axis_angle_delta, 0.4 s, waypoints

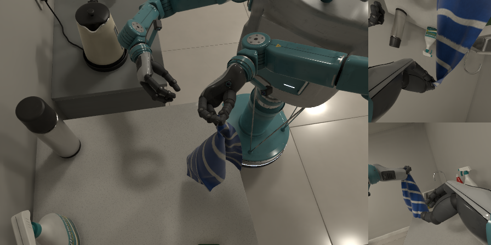R 505 -208 1097, -7 93 -35, 92 19 34, 22, tips 15 28 124, 21 65 125, 4 65 125. L 586 -31 1259, 78 49 39, -62 68 38, 0, tips 13 -47 124, 22 -51 126, 3 -51 125. Camera 829 36 1749, -37 -23 -90, -58 82 3

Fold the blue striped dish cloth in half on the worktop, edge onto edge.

right position: 0.0 0.0 -0.1; gripper: 2.2; thumb: 0.0 0.0 0.0; index: 0.0 0.0 0.0; middle: 0.0 0.0 0.0
left position: -0.2 0.0 -0.2; rotation: -0.15 -0.99 -0.01 13.6; thumb: 0.8 -3.7 -2.2; index: -0.5 2.9 -1.7; middle: 0.2 1.4 -0.8
